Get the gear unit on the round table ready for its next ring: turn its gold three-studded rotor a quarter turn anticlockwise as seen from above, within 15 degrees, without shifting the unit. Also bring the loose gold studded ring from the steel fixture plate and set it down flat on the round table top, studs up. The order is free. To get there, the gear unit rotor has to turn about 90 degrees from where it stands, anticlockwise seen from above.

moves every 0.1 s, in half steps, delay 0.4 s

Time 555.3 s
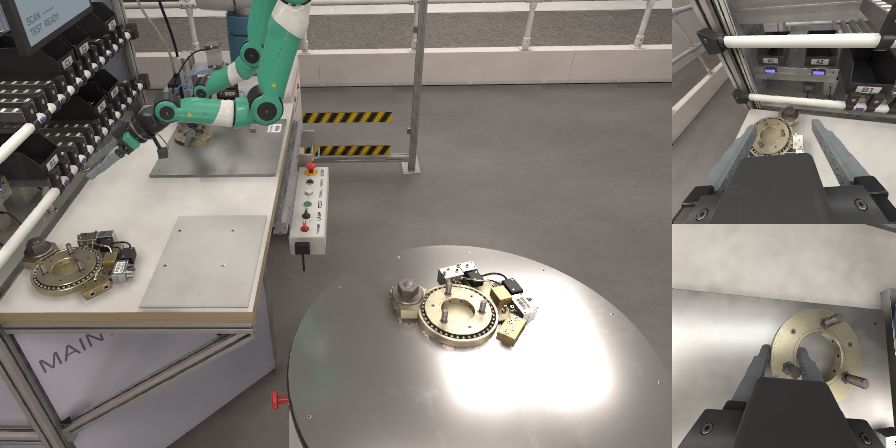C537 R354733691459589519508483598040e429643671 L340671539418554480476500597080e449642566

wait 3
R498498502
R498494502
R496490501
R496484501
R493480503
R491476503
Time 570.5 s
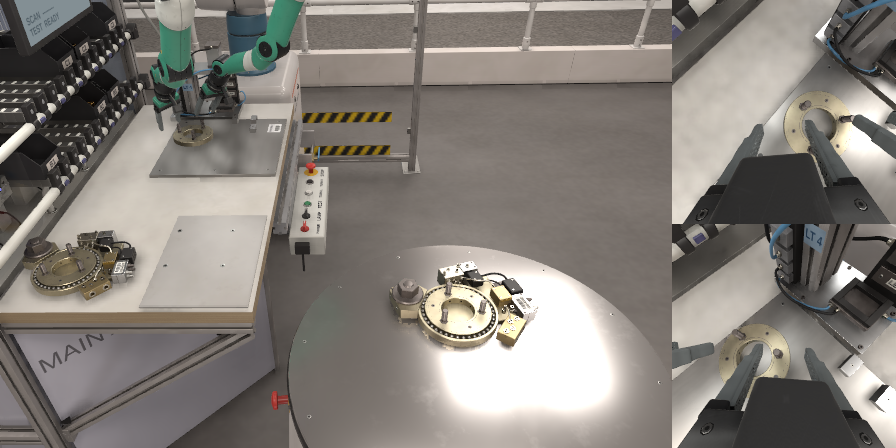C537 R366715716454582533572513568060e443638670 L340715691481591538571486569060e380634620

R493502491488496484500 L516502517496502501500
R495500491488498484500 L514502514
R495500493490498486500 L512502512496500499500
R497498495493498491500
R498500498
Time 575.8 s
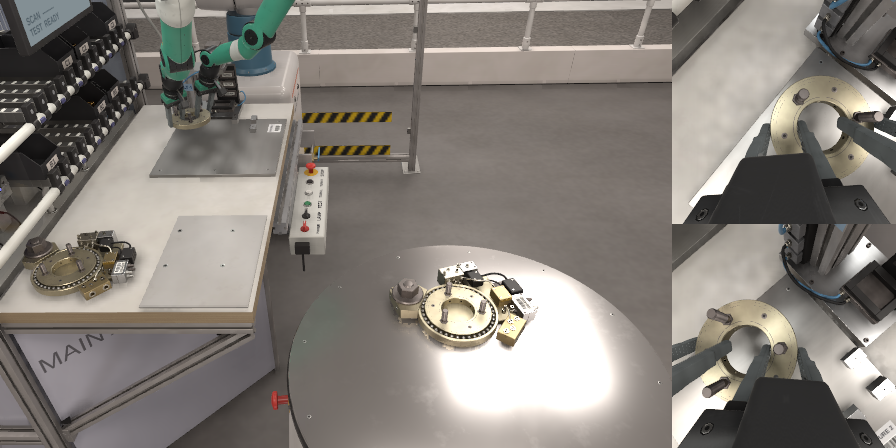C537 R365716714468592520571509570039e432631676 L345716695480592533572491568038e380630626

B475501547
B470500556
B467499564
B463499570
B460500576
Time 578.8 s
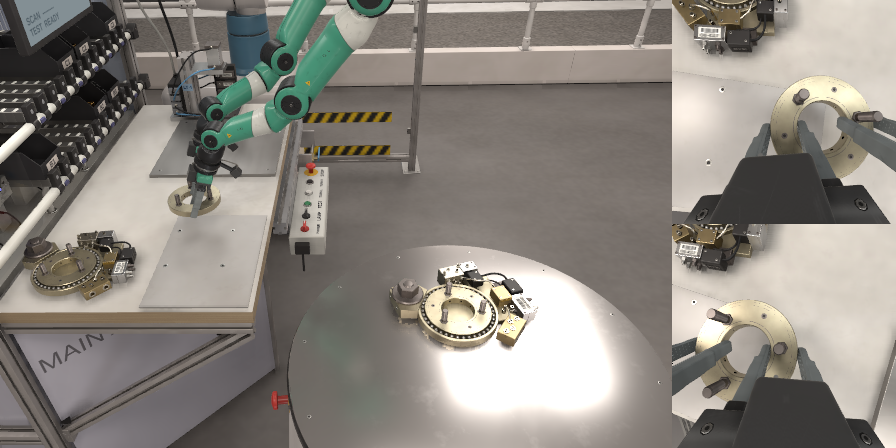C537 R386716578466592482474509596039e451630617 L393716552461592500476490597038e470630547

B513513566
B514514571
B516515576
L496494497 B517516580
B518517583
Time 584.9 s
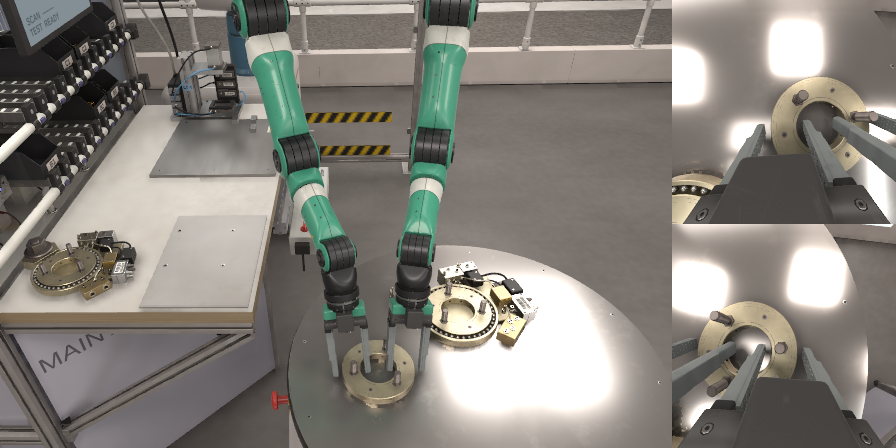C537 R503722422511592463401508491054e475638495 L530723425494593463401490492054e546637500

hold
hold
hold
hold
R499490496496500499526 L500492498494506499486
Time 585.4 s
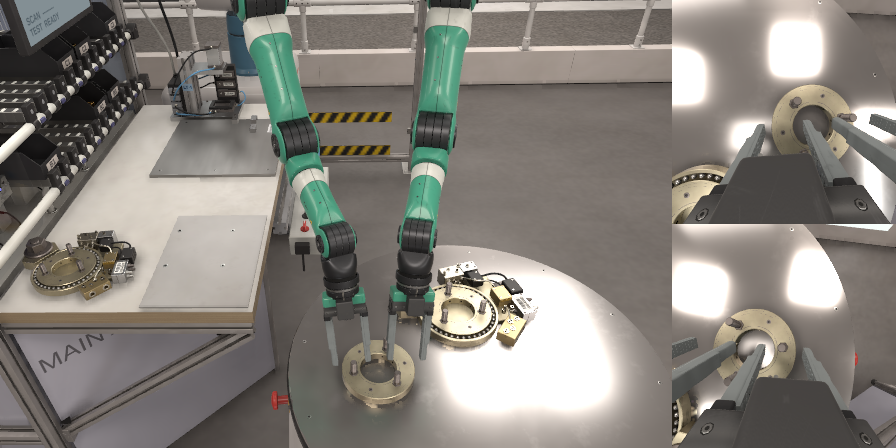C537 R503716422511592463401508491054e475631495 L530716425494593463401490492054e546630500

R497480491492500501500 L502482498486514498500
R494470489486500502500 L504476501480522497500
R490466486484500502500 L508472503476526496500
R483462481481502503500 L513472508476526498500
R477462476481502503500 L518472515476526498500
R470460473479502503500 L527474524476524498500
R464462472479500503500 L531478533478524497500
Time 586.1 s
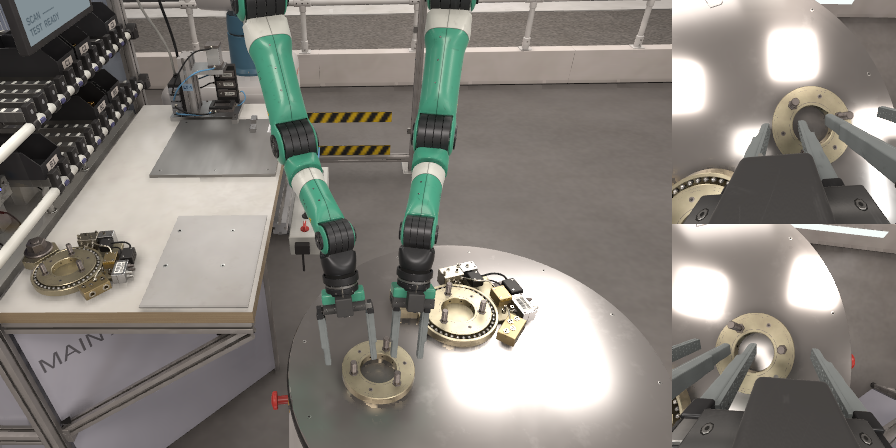C537 R502713421510590458401507491080e473634499 L530713425491590457400491501040e548635507

R456460471479500503500 L538482544480522497500
R452462470479502503500 L541486549482520497500
R446464469481502503500 L544492555484516500500
R444466471484502502500 L548496558486512500500
R441468475484500502500 L549500560490510498500
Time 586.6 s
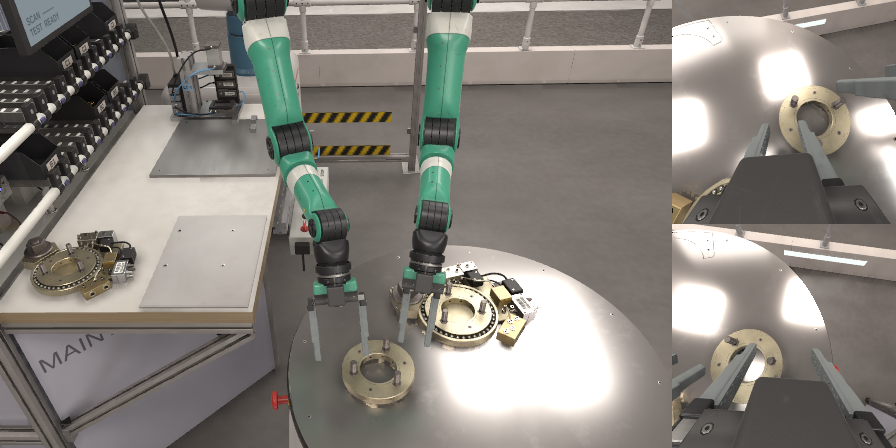C537 R496704416509584446401504491080e469638505 L535708429484582445402495521040e554643523

R441470477486500502500 L547504560492508499500
R442472481488502502500 L544508557494506499500
R446476484490502502500 L540512555
R449478488491502503500 L535512548496502499500
R455482491494500501500 L530514541
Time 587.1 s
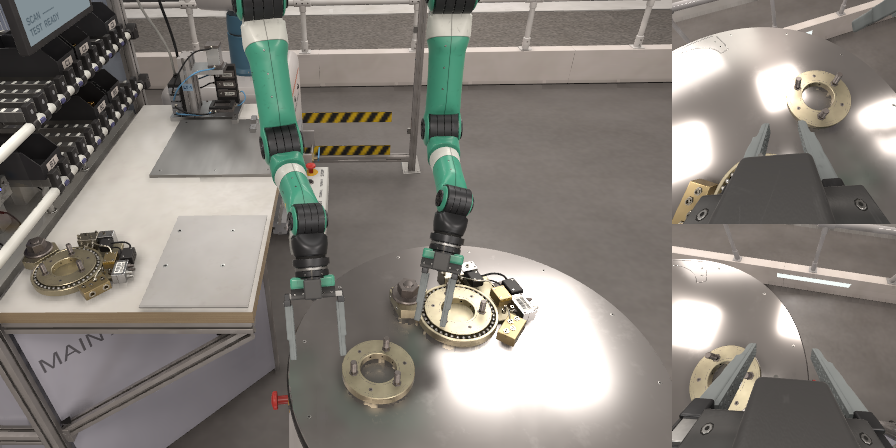C537 R485697410507576435400502491080e464640508 L545706441478576439405499532040e557645540

R460484494496500501500 L525514534
R468488495 L518512527
R480492499 L512508516
hold
R498498500498500500500
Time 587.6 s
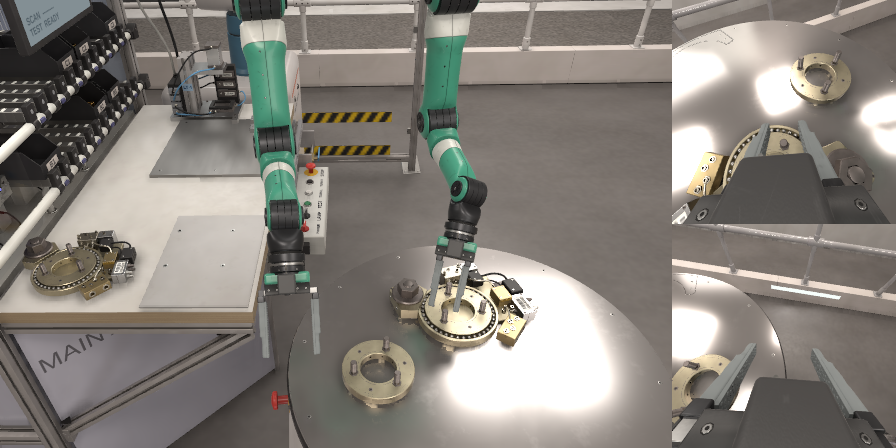C537 R474692407506572431400500491080e461641509 L552709452477574437406500535040e555645549

hold
hold
hold
R500500500 L498506500502502498492
L498512498504502499500
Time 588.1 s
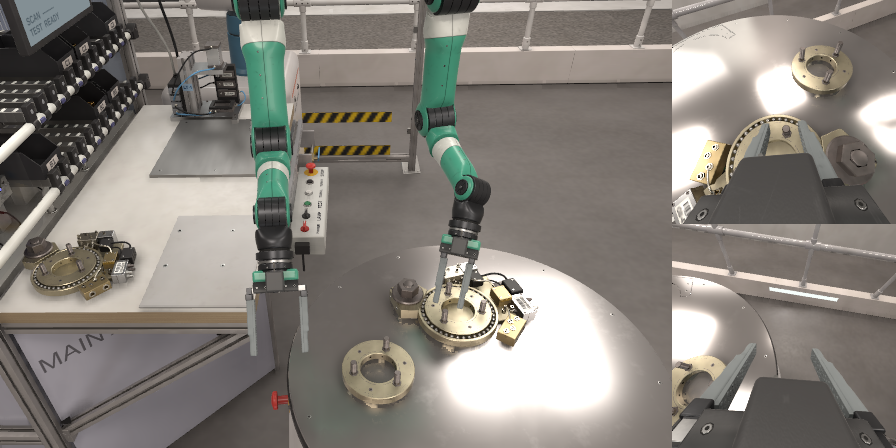C537 R470690406506571430400500491080e460641510 L554710455477574437406500535040e555645550

L497518495507504497500
L497522493507504497500
L495522491507504497500
L495524491509504497500
L495524491509504497500
L497522491509504497500
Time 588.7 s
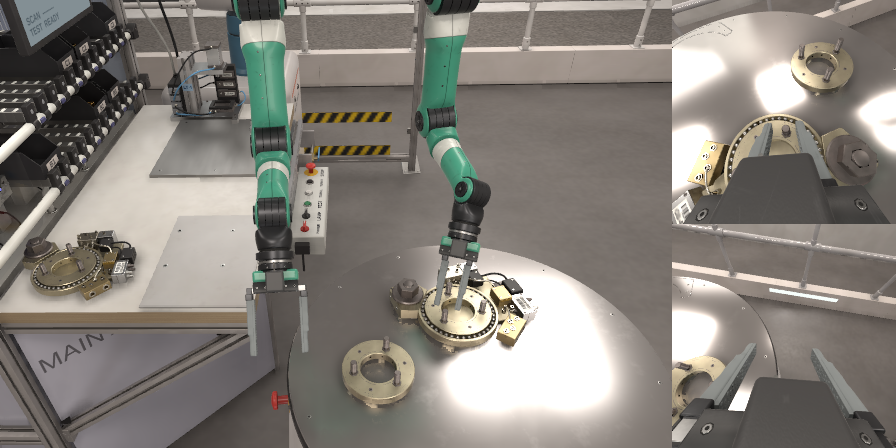C537 R470691406506571430400500491080e460641510 L554712455477576439407500536032e556645548

L497520493507504497500
L497516493
L498512498504502499500
hold
hold
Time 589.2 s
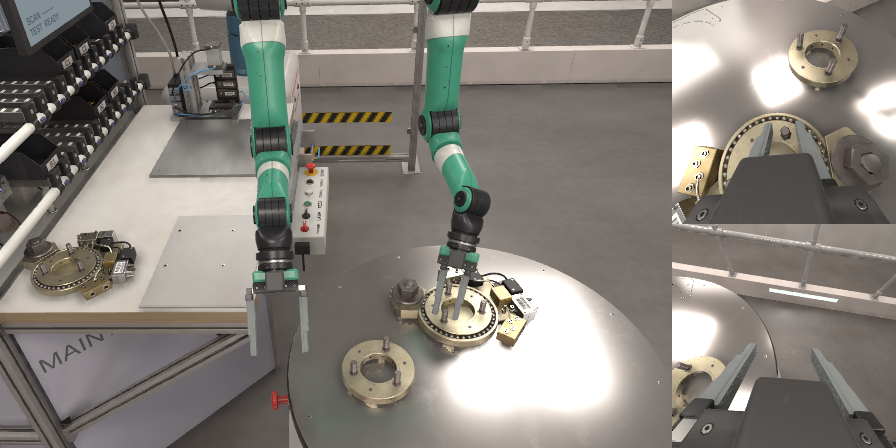C537 R470691406506571430400500491080e460641510 L553717453476580444408500539032e557645542

L500500500
hold
L500500500500500500497
L500500500
hold
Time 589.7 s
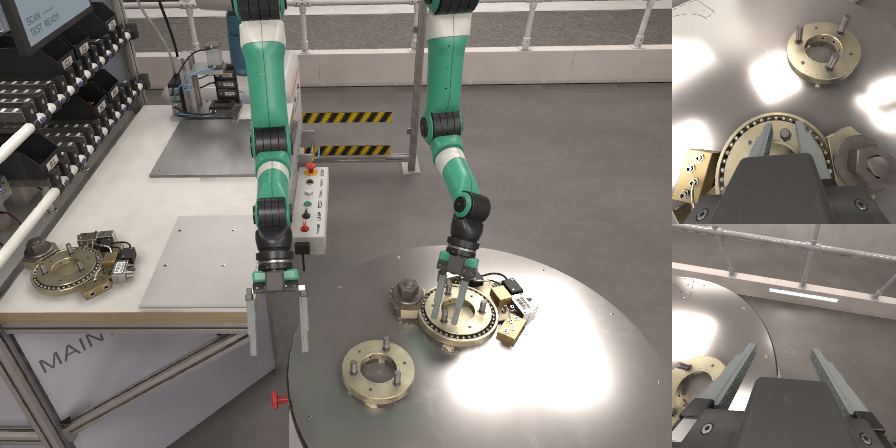C537 R470691406506571430400500491080e460641510 L553719452476581446408500540032e557645540

L500500500500500500497
hold
L500500500500500500497
hold
L500500500500500500497
hold
L500500500500500500497
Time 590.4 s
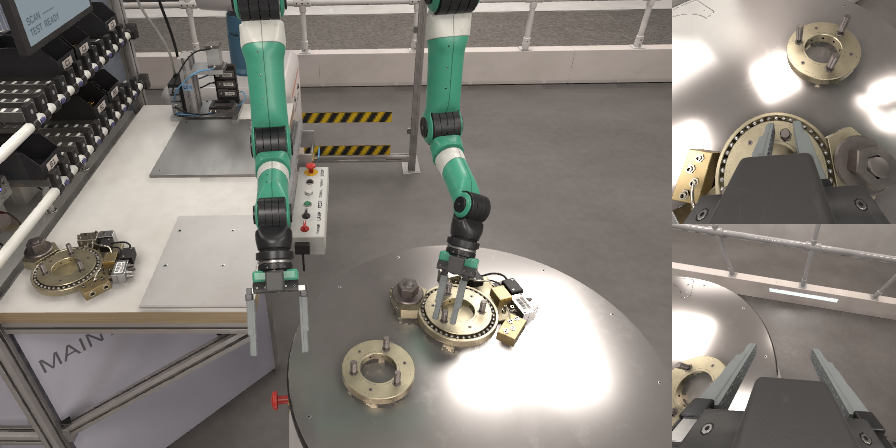C537 R470691406506571430400500491080e460641510 L553719452476581446408500540023e557645540

hold
L500500500500500500497
hold
L500500500500500500497
hold
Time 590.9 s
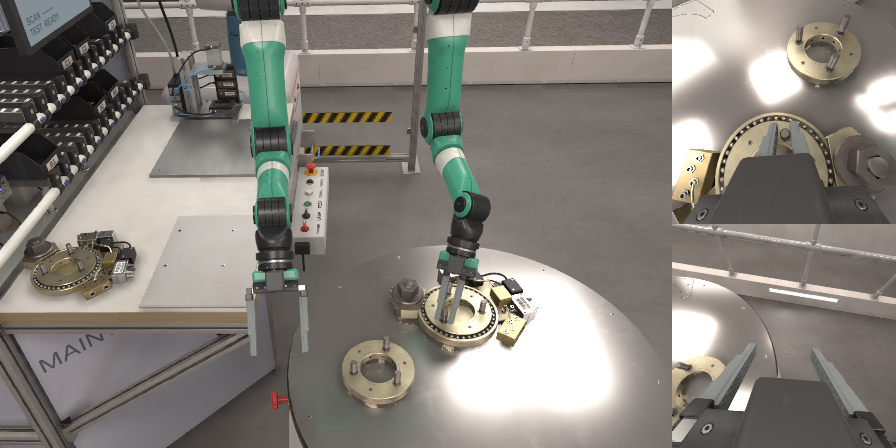C537 R470691406506571430400500491080e460641510 L553719452476581446408500540017e557645540

L500500500500500500497
hold
hold
hold
hold
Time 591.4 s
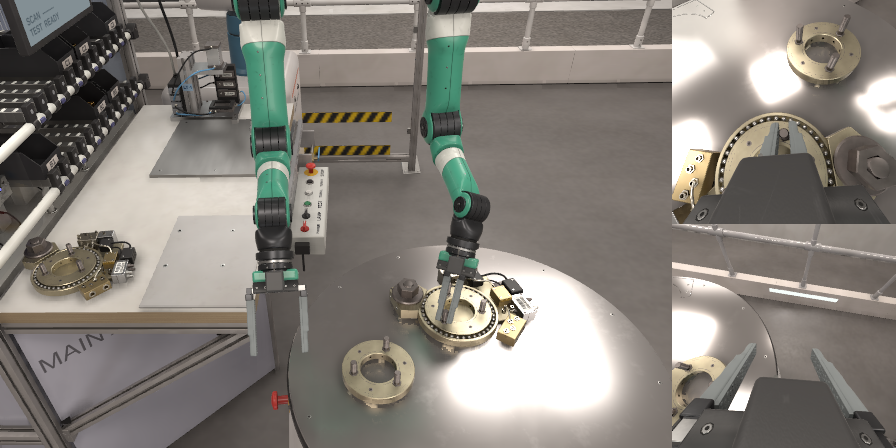C537 R470691406506571430400500491080e460641510 L553719452477581446408500540013e557645540

L502500498500498500500
L505500497500494500500
L507500495500492500500
L509500493500490500500
L509500491500488500500
L511500492500486500500
L511500492498486500500
L509500493498488500500
L507500497500492500500
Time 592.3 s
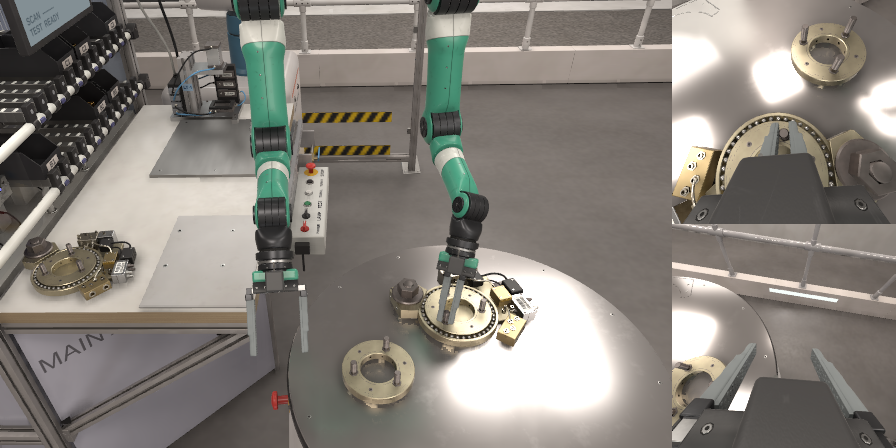C537 R470691406506571430400500491080e460641510 L554719451479581445406500535013e557645540

hold
hold
hold
L502500498500496500500
L507500497500492500500
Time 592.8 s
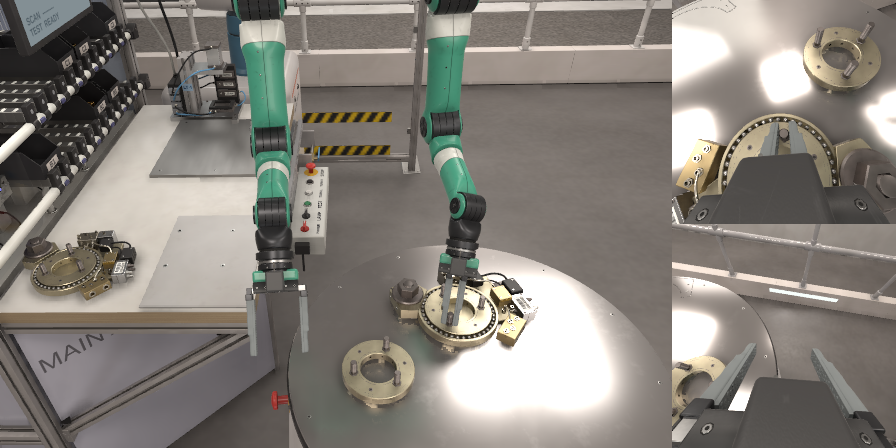C537 R470691406506571430400500491080e460641510 L556719450484581443404500527013e557645541

L509500495500488500500
L511500494500488500500
L513500494500486500500
L513500494500484500500
L515500494500482500500
L515500494500482500500
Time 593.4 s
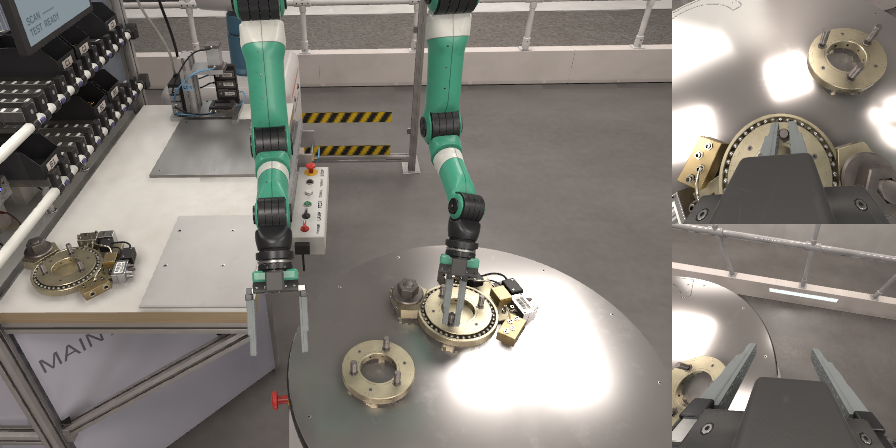C537 R470691406506571430400500491080e460641510 L557719449487581443402500522013e557645540

L517500497500482500500
L517500497500482500500
L519500497500480500500
L520498499500480500500
L520498499500480500497
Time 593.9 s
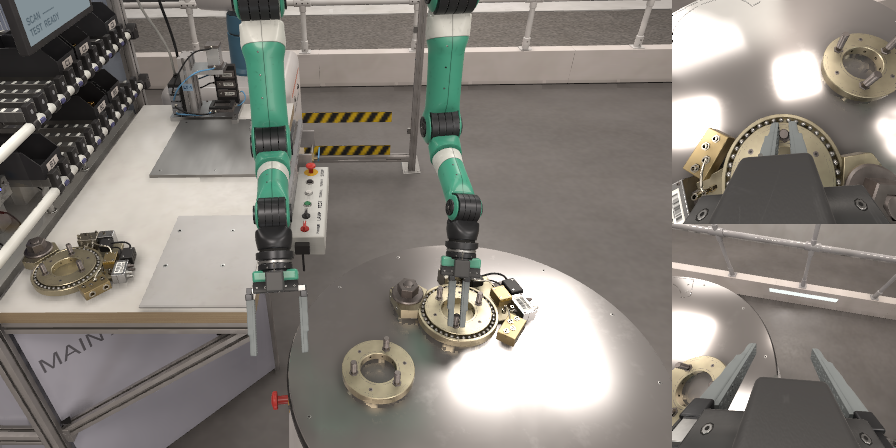C537 R470691406506571430400500491080e460641510 L560719448494581442400500510013e557645540

L520498501498480500500
L520498503498478500500
L520500503498478500500
L519500505500478500500
L519500505500480500500
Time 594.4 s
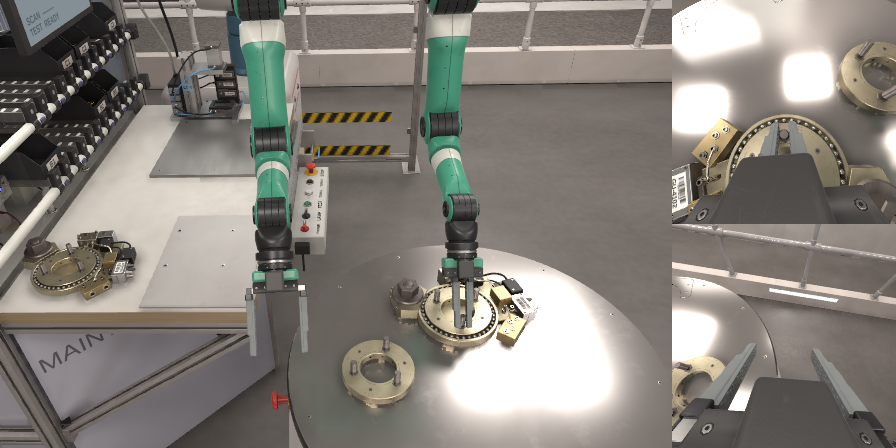C537 R470691406506571430400500491080e460641510 L563719448502581442400500496013e557645540

L519500507502480500500
L519500507500480500500
L519500509500480500500
L515500508500482500500
L515500508500482500500
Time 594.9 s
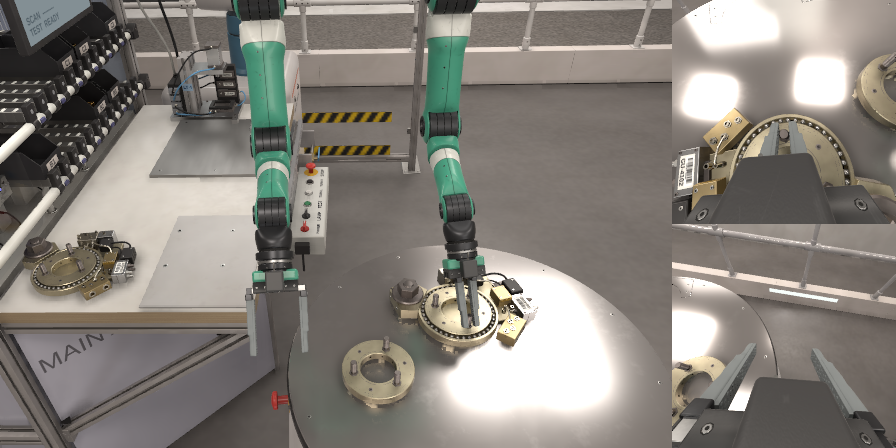C537 R470690406506571430400500491080e460641510 L568719448513581442402500478013e557645540

L513500508500484500500
L511500510500486500500
L509500507500486500500
L509500507502488500500
L507500507502488500500
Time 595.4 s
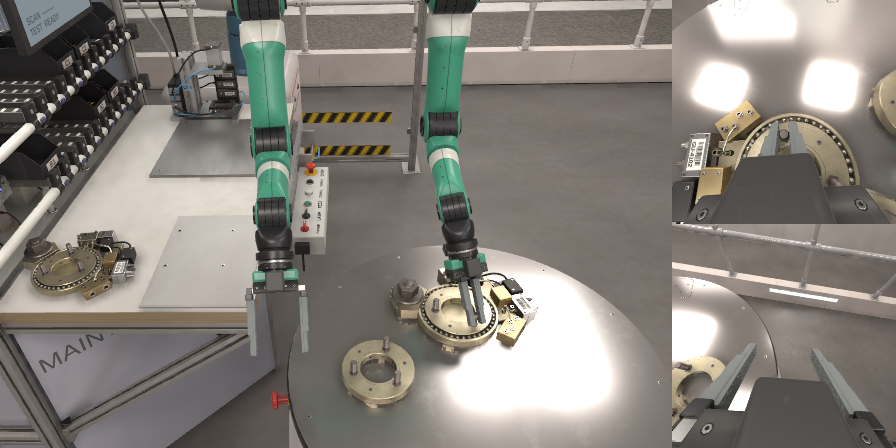C537 R470690406506571430400500491080e460641510 L571719450521581445407500464013e557645541

hold
hold
hold
hold
L500500502500500500540
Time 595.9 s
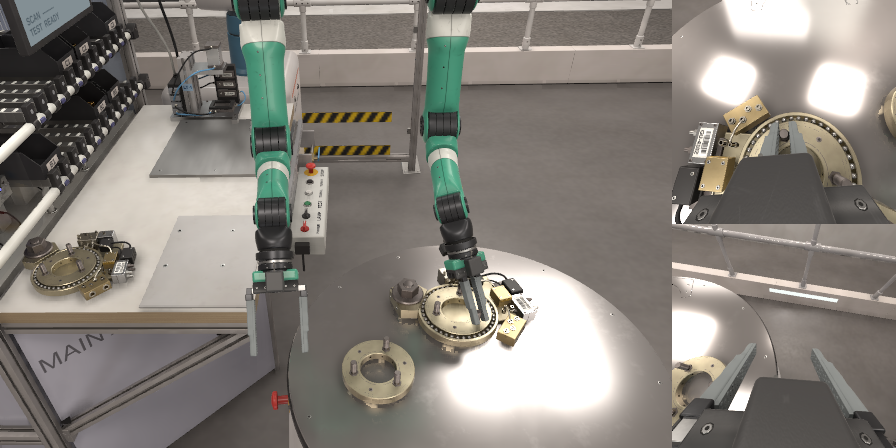C537 R470690406506571430400500491080e460641510 L573719451526581447410500456013e556645540

L500500502500500500540
L500500502500500500540
L500500500500500500540
L500500500500500500534
hold
hold
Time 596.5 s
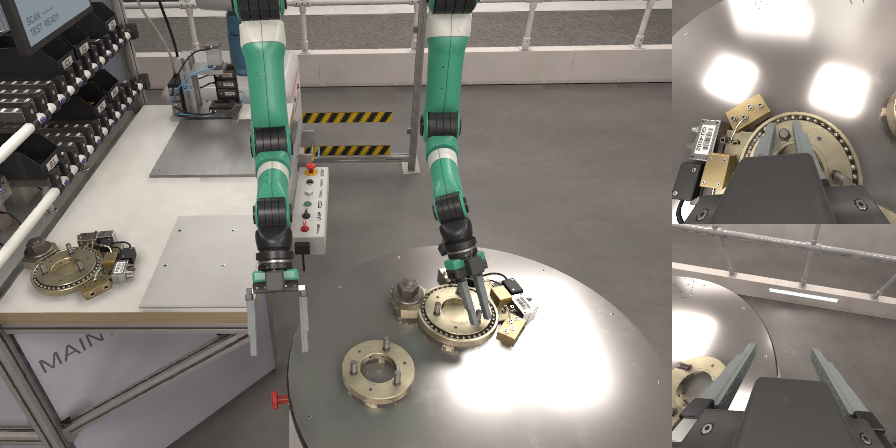C537 R470691406506571430400500491080e460641510 L573719452527581448411500455038e556645541

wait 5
L500494498498502500500
L500482498494504497500
L500470498489504494500
L500458498485506494500
L500452498481506493500
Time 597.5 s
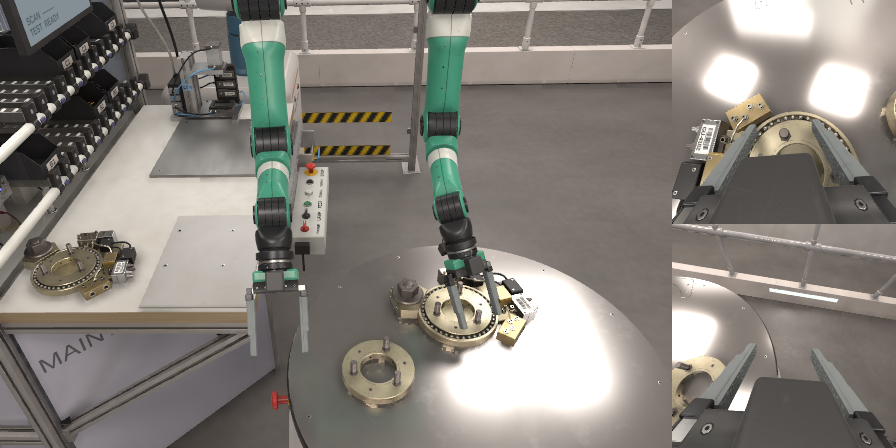C537 R470691406506571430400500491080e460641510 L573719452527581448411500455080e556645541

L501446496479508493500
L501442496477508490500
L499438496477510490500
L499438496477510490500
L501438496477510490500
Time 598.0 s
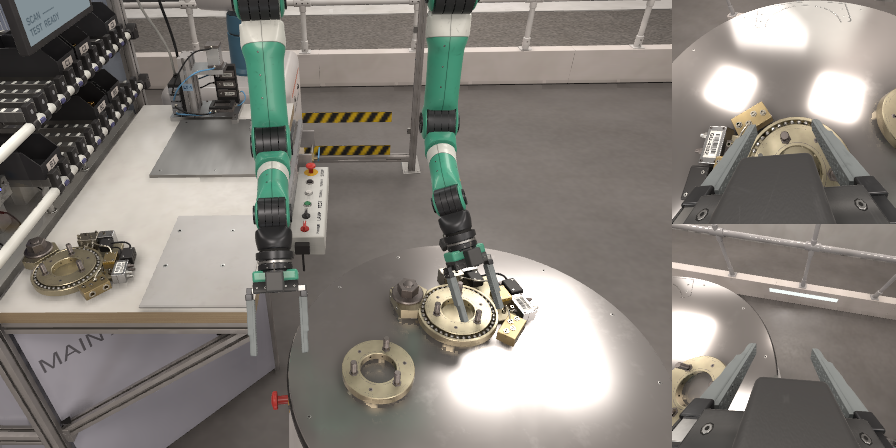C537 R470691406506571430400500491080e460641510 L573712451527576441409500458080e557645546

L501440496477508490500
L500442498479508493500
L498448498481508493500
L500456498483506493500
L500468498487504494500
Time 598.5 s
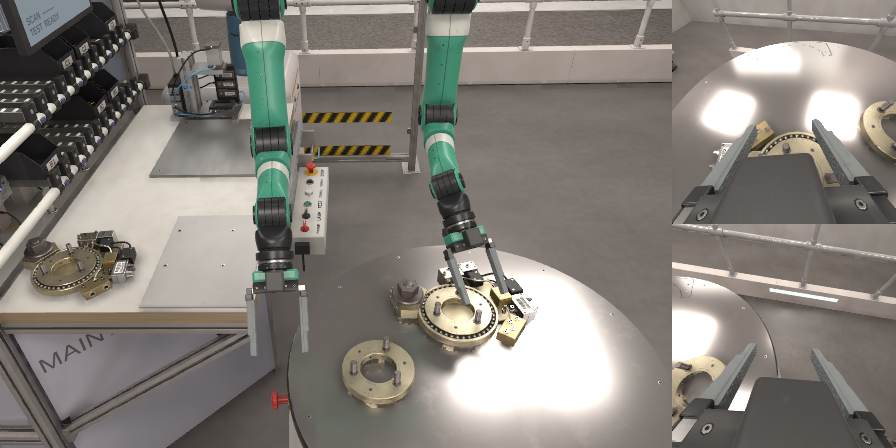C537 R470691406506571430400500491080e460641510 L573698451527562426406500465080e557645556

hold
L500492498
hold
hold
hold
